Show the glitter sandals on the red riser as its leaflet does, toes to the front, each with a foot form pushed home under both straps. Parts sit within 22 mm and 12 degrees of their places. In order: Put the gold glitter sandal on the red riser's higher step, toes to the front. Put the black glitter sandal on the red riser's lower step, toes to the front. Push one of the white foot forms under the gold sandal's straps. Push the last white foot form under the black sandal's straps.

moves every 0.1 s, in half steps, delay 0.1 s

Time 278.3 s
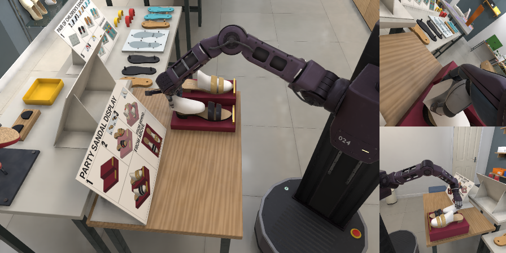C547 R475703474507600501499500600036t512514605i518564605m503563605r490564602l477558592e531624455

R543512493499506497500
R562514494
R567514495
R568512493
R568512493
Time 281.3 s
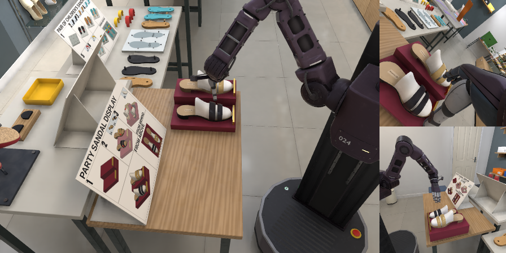C547 R521679463507600500501500600080t512489603i518589604m503590606r489590602l477587586e565589460

R521488488e517500514
R506496495e503502507
hold
hold
hold
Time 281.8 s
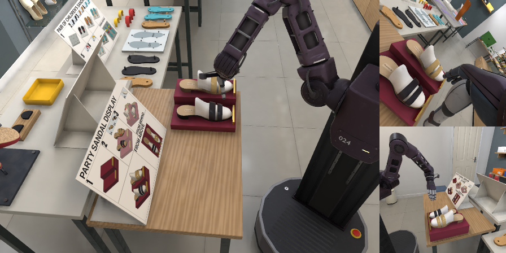C547 R525676461508600500502500600080t512489603i518589604m503590606r489590602l476588586e567589461

hold
hold
R501500496
hold
hold
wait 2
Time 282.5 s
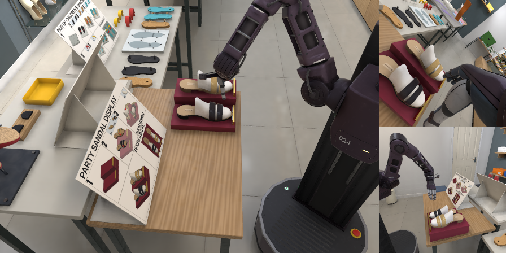C547 R525677460508600500502500600080t512489603i518589604m503590606r489590602l476588586e567589461

hold
hold
hold
hold
hold
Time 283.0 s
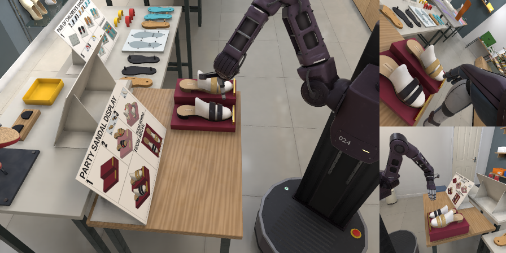C547 R525677460508600500502500600080t512489603i518589604m503590606r489590602l476588586e567589461

done
